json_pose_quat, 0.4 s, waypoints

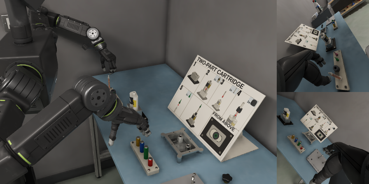R 370 -342 284, 0 0 -100, 91 42 0, 81, tips 13 -10 103, 18 89 104, 3 90 105, -11 90 102, -24 88 86. L 330 380 143, 0 0 -100, -71 71 0, 36, tips 13 -15 104, 20 -64 105, 5 -64 105, -8 -34 56, -18 -33 50. Camera 329 -943 772, 11 86 -50, 99 -12 0
{"right": {"position": [0.370, -0.342, 0.284], "rotation": [0.001, 0.537, 0.843, 0.000], "gripper": 0.081, "thumb": [0.013, -0.010, 0.103], "index": [0.018, 0.089, 0.104], "middle": [0.003, 0.090, 0.105], "ring": [-0.011, 0.090, 0.102], "little": [-0.024, 0.088, 0.086]}, "left": {"position": [0.330, 0.380, 0.143], "rotation": [0.000, -0.382, 0.924, -0.002], "gripper": 0.036, "thumb": [0.013, -0.015, 0.104], "index": [0.020, -0.064, 0.105], "middle": [0.005, -0.064, 0.105], "ring": [-0.008, -0.034, 0.056], "little": [-0.018, -0.033, 0.050]}}

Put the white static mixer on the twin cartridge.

{"right": {"rotation": [0.000, 0.541, 0.841, -0.001]}, "left": {"position": [0.330, 0.381, 0.127], "gripper": 0.032, "thumb": [0.013, -0.019, 0.104], "index": [0.020, -0.062, 0.105], "middle": [0.005, -0.061, 0.105], "ring": [-0.008, -0.033, 0.055], "little": [-0.018, -0.033, 0.049]}}
